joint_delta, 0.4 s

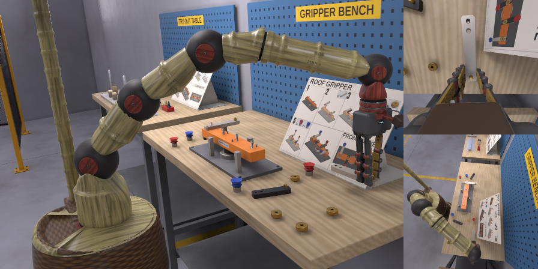R joints 33 42 7 57 0 74 -126, 671 -410 78, 0 0 -100, 100 5 0, 27. Torso joints 80. Base. Camera -117 -1114 521, 39 88 -29, 90 -43 -8

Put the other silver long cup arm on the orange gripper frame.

R497484505516500494512488 B500500500
